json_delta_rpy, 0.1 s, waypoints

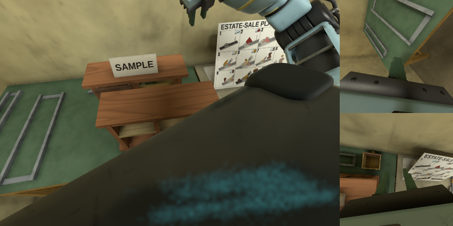R 514 -392 334, 37 -35 -86, -9 -94 34, 36. L 435 497 116, 71 -11 -70, -70 1 -71, 0. Base. Head -32 57. Camera 122 -37 537, 46 -29 -84, -53 -85 0

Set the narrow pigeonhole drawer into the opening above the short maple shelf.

{"right": {"position": {"x": 12.6, "y": 39.3, "z": -30.0}, "rotation": {"roll": -5.1, "pitch": 4.1, "yaw": -18.6}}, "left": {"position": {"x": -0.1, "y": 0.1, "z": 0.0}, "rotation": {"roll": -0.2, "pitch": 0.3, "yaw": 0.1}}, "base": {"forward": -0.1, "left": 0.1, "turn_left": 0.0}, "head": {"pan": 0.1, "tilt": 0.0}}
